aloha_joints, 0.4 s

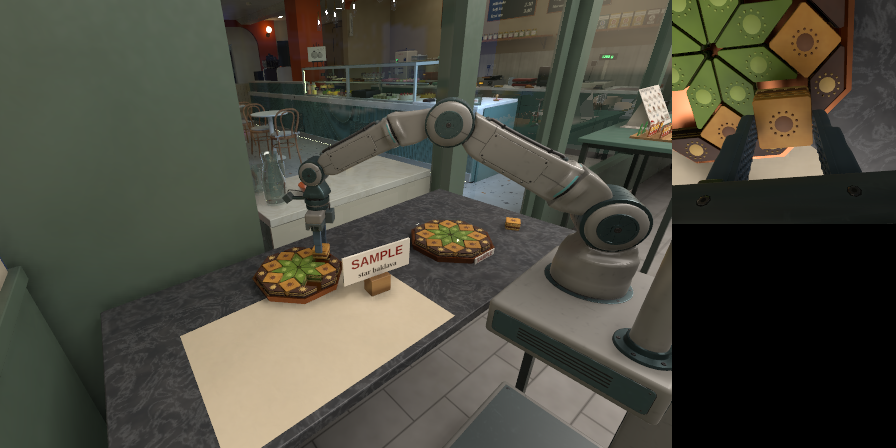R joints -30 54 3 63 -3 63 -7, 618 353 938, 0 0 -100, 65 -76 -1, 44. Torso joints 545. Base. Camera -89 812 1415, 72 -53 -44, -61 -79 -6
[-0.532, 0.949, 0.061, 1.093, -0.049, 1.100, -0.124, 0.40, 0.545, 0.000, 0.000, 0.000]

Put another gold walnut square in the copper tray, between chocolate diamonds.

[-0.532, 0.972, 0.060, 1.103, -0.051, 1.068, -0.124, 0.36, 0.545, 0.000, 0.000, 0.000]
